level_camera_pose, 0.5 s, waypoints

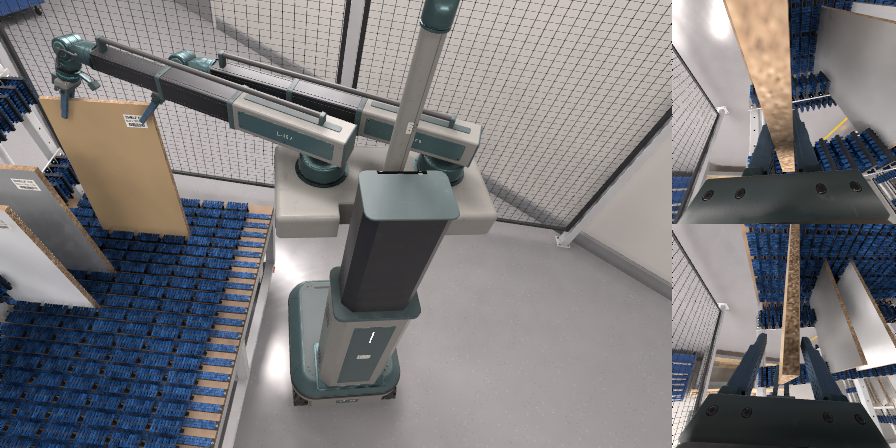R -508 945 1125, -59 80 -5, -13 -15 -98, 50. L -772 978 1143, -33 94 -10, -12 -15 -98, 19. Camera 2076, 8 79 61, 99 -10 0
R373736531441580495487485402050 L307745536467594490488485402019

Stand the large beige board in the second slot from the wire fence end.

R371736531441580495487485402010 L307745535468594490489485402000
